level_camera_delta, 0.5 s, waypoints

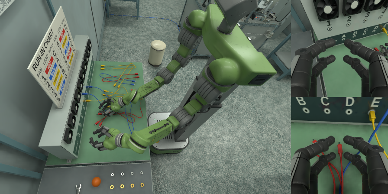R -193 886 472, -81 57 -13, -15 0 99, 14, tips 18 -15 146, 18 15 147, -18 16 147, -18 -16 147. L -163 724 234, -80 56 23, 27 0 96, 15, tips 18 16 146, 18 -16 147, -18 -16 147, -18 16 146. Base. Camera 941, 9 82 56, 99 -11 0

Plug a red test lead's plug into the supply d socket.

R493523502497490511501t500500501i500500500m500501500r500500500 L500500500500500500501t500500501i500500500m500500500r500500500 B500500500
